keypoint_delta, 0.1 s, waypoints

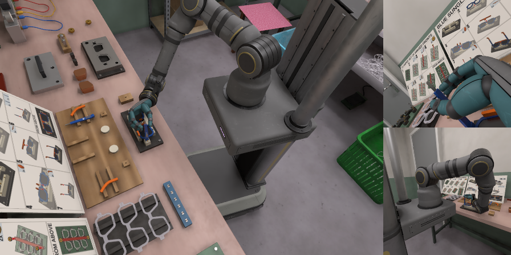R -94 669 463, 42 -2 -91, -90 -6 -42, 18, tips 15 23 104, 16 52 105, 6 54 105. Base. Camera 1580, 7 82 57, 100 -9 0

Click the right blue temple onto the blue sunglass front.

R500499500504502502496502498t498500500i503504501m499502500 B500500500
